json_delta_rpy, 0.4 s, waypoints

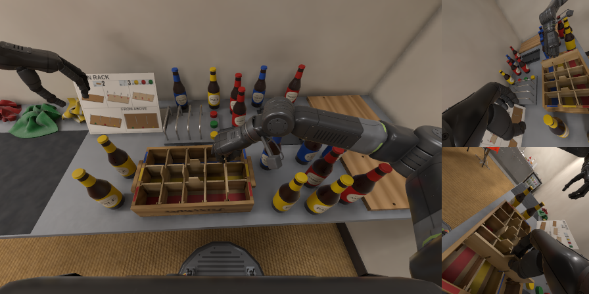R 377 -13 958, 15 6 -99, -5 100 5, 1, tips 15 38 124, 20 53 125, 4 54 125, -12 49 122, -27 51 109. L 443 381 1144, 5 -7 -100, -57 82 -9, 40, tips 15 -19 125, 21 -74 125, 4 -74 126, -13 -75 122, -28 -76 110. Base. Head 0 52. Camera 75 2 1416, 61 0 -79, 0 -100 0

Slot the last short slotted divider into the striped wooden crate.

{"right": {"position": {"x": -1.9, "y": -0.1, "z": -4.9}, "rotation": {"roll": 0.1, "pitch": -1.3, "yaw": 0.0}, "grip": 0.00, "thumb": {"thumb_x": 0.3, "thumb_y": 12.1, "thumb_z": -4.1}, "index": {"index_x": -0.5, "index_y": -8.6, "index_z": -3.3}, "middle": {"middle_x": 0.3, "middle_y": -3.6, "middle_z": -1.7}, "ring": {"ring_x": 0.0, "ring_y": -0.1, "ring_z": 0.0}, "little": {"little_x": 0.1, "little_y": 0.0, "little_z": 0.0}}, "left": {"position": {"x": 0.1, "y": 0.0, "z": 0.0}, "thumb": {"thumb_x": 0.3, "thumb_y": -0.4, "thumb_z": 0.0}, "middle": {"middle_x": 0.0, "middle_y": 0.1, "middle_z": 0.0}, "ring": {"ring_x": 0.0, "ring_y": -0.1, "ring_z": 0.0}, "little": {"little_x": 0.1, "little_y": 0.6, "little_z": 0.0}}, "head": {"pan": -0.1, "tilt": 0.0}}
